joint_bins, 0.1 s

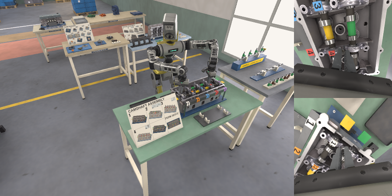R joints 92 22 -84 56 -93 97 -113, 583 -175 190, 0 0 -100, -56 -83 0, 9. L joints 109 22 -115 68 -68 81 114, 551 146 189, 1 0 -100, -96 29 0, 9. Torso joints 411. Base. Camera 1554 -848 1042, -73 27 -62, 37 93 -3

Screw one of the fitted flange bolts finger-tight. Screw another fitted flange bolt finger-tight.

128 128 129 128 128 128 173 0 126 127 132 126 125 132 85 0 128 128 128 128
